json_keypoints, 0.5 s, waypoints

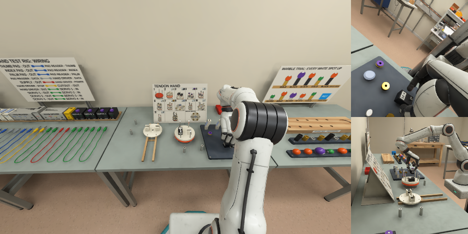R 515 -164 43, 0 0 -100, -99 -15 0, 24, tips 21 35 176, 22 99 178, 9 61 105, -14 58 93, -31 56 84. Base. Camera 28 157 620, 78 1 -62, 1 -100 0
{"arm": {"points": [515.4, -163.5, 163.3, 536.7, -160.5, 43.2, 493.3, -167.1, 43.3], "thumb": [21.2, 34.7, 176.5], "index": [21.8, 98.5, 178.2], "middle": [9.3, 61.3, 105.2], "ring": [-13.7, 57.5, 93.1], "little": [-30.6, 55.5, 84.3]}, "base": [0.0, 0.0, 0.000]}

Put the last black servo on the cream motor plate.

{"arm": {"points": [514.5, -164.7, 155.1, 535.0, -161.6, 35.1, 494.3, -167.8, 35.1], "thumb": [21.2, 37.7, 176.5], "index": [20.8, 95.5, 178.2], "middle": [9.2, 61.4, 105.4], "ring": [-13.7, 57.6, 92.9], "little": [-30.1, 55.6, 84.1]}, "base": [0.1, 0.0, 0.000]}
